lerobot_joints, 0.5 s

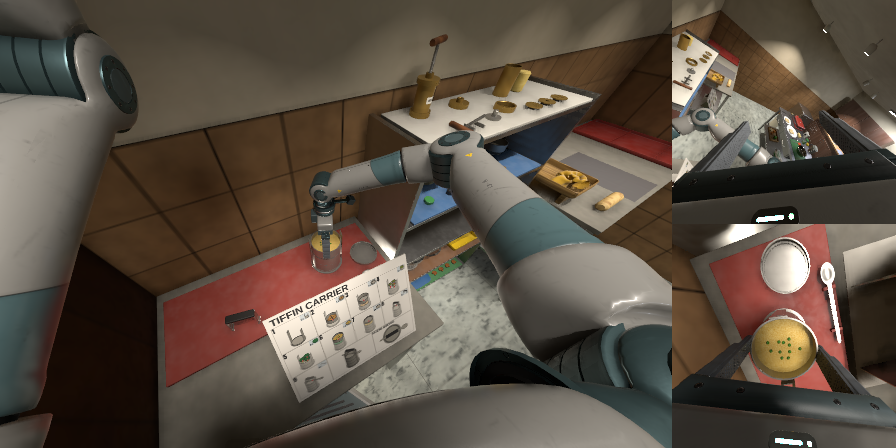R joints 84 23 -112 86 -95 65 -13, 636 -118 139, 0 0 -100, -98 21 0, 114. L joints 103 -5 -7 96 101 -93 71, 342 -88 990, -23 -94 -24, -63 -5 77, 128. Torso joints 935. Head -15 48. Camera 134 -21 808, 64 -17 -75, -26 -97 0
{"right_j1.pos": 83.6, "right_j2.pos": 23.2, "right_j3.pos": -111.7, "right_j4.pos": 86.1, "right_j5.pos": -95.0, "right_j6.pos": 65.4, "right_j7.pos": -13.0, "right_grip.pos": 89, "left_j1.pos": 103.4, "left_j2.pos": -5.5, "left_j3.pos": -6.6, "left_j4.pos": 96.0, "left_j5.pos": 101.4, "left_j6.pos": -93.1, "left_j7.pos": 70.6, "left_grip.pos": 100, "t1.pos": 935.3, "pan.pos": -15.0, "tilt.pos": 47.9}

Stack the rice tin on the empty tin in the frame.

{"right_j1.pos": 82.9, "right_j2.pos": 22.9, "right_j3.pos": -111.8, "right_j4.pos": 85.3, "right_j5.pos": -95.3, "right_j6.pos": 65.0, "right_j7.pos": -13.3, "right_grip.pos": 81, "left_j1.pos": 103.4, "left_j2.pos": -5.5, "left_j3.pos": -6.6, "left_j4.pos": 96.0, "left_j5.pos": 101.4, "left_j6.pos": -93.1, "left_j7.pos": 70.6, "left_grip.pos": 100, "t1.pos": 935.3, "pan.pos": -15.0, "tilt.pos": 47.9}
